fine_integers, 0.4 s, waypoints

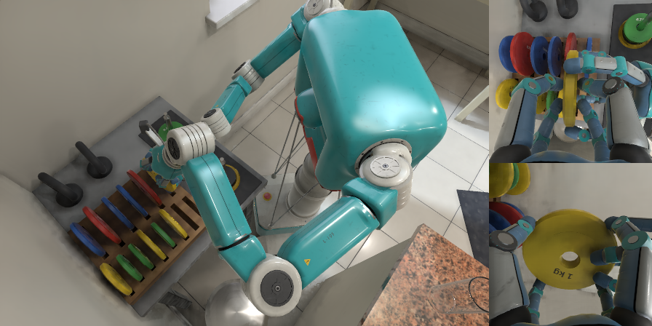R 544 142 980, 70 71 8, 25 -35 90, 103, tips 0 -59 124, 58 0 123, 0 58 123, -59 0 123. L 540 149 1016, 47 -24 -85, -6 -97 24, 27, tips 0 20 122, 20 0 122, 0 -20 123, -21 0 123. Base. Camera 382 499 1670, -7 -47 -88, -99 11 2
54400,14155,97960,11287,16215,21086,10335,0,-5912,12369,5810,0,12348,0,5763,12345,-5866,0,12344,53956,14936,101625,28062,23,7111,2675,0,2007,12230,1969,0,12225,0,-2008,12290,-2139,0,12256,0,0,0

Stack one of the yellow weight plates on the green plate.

54336,14164,98231,11249,16184,21121,8832,0,-2930,12156,1585,0,11804,0,1380,11618,-1410,0,11644,52720,15743,104107,28060,20,7126,2994,0,2105,12328,2139,0,12300,0,-2132,12290,-2082,0,12287,-4,-4,2
